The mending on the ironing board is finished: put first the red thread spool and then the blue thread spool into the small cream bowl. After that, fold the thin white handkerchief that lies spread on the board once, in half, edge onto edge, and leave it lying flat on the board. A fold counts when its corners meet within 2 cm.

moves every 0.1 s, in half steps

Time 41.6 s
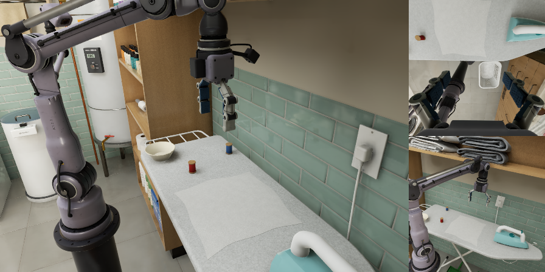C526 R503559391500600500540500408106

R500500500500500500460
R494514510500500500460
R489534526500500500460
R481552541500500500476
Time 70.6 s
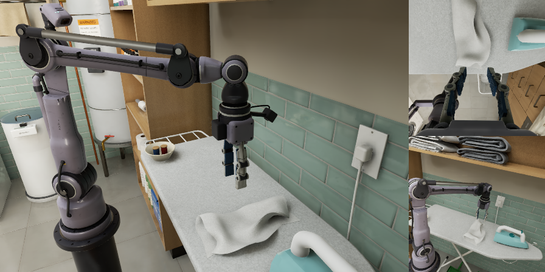C526 R512590386500600500537500407046

R521520505500500500460
R542542508500500500460
R557556511500498500460
R565564514
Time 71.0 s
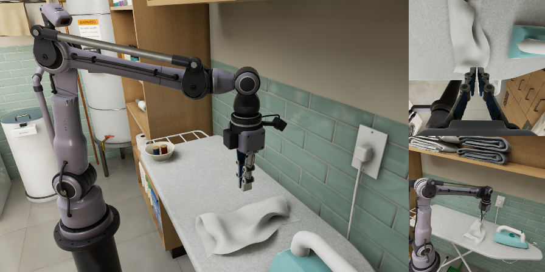C526 R520598388500600500538500407000

R568570515500498500500
R571572515500496500500
R571572515
R565574514
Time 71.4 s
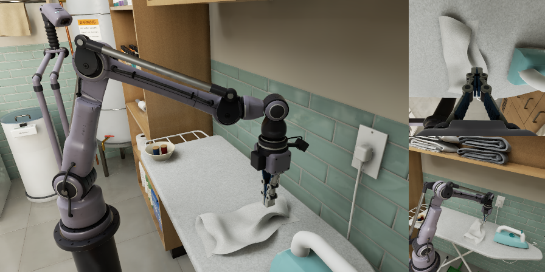C526 R533612391500600500540500408000

R550574515
R532570515
R517560511
R509544509
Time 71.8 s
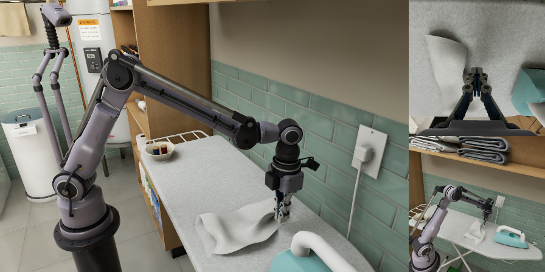C526 R543629394500600500540500408000

R503524505500498500500
hold
hold
hold
R502500513
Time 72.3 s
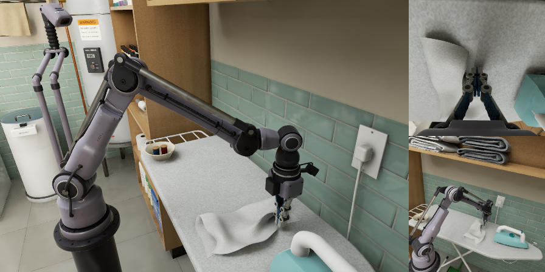C526 R544632395500600500540500409000

R504500525
R505500531
R505500531
R503500532
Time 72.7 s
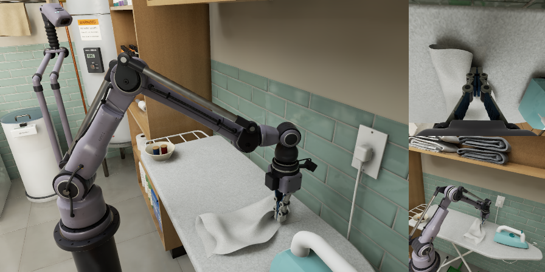C526 R544632401500600500540500409000

R503500532
R502500530
R503500528
R501500515
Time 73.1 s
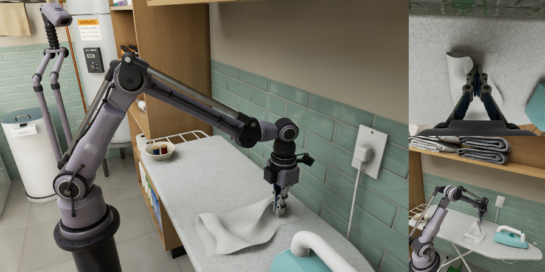C526 R545632408500600500540500409000

hold
hold
hold
R504502494
R505506488
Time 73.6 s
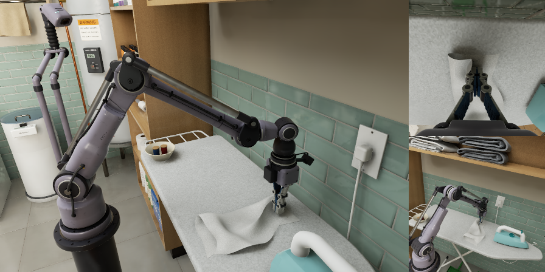C526 R545632408500600500540500409000

R505510488
R504512494
R503508496
hold
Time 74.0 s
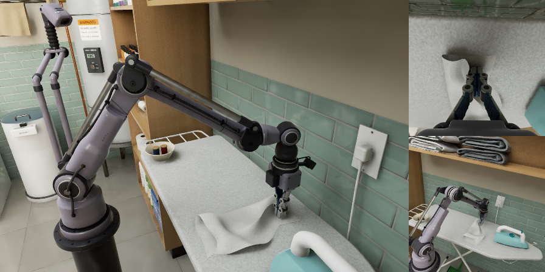C526 R546634406500600500540500409000

hold
hold
R512502496500514500500
R523502493500528500500
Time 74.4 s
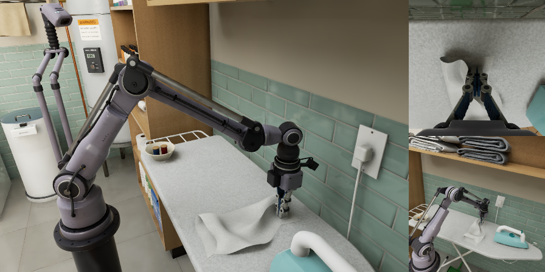C526 R548634405499600500534500406000

R529502490500534500500
R529502492500536500500
R529502492499536498500
R528502493499532498500
